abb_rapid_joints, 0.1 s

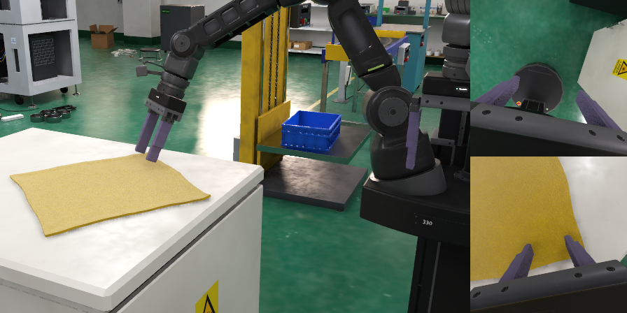R joints 70 4 -2 99 14 39 -48, 270 -707 950, 34 -24 -91, -58 -81 0, 62. L joints -60 21 -20 97 -8 76 43, 388 -47 1061, 0 0 -100, 0 -100 0, 110. Torso joints 521. Camera 1269 -26 1347, -86 -39 -32, -42 91 2
T_ROB_R: MoveAbsJ [70.3,4.2,-1.9,98.6,14.4,39.2,-48.4], vmax, fine, tool0;
T_ROB_R: g_MoveTo 61.9;
T_ROB_L: MoveAbsJ [-60.4,21.3,-20.1,96.8,-8.1,76.5,43.5], vmax, fine, tool0;
T_ROB_L: g_MoveTo 110.0;
Set_torso [521.2];

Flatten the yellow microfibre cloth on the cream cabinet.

T_ROB_R: MoveAbsJ [67.2,2.4,-0.7,98.2,10.5,39.6,-42.0], vmax, fine, tool0;
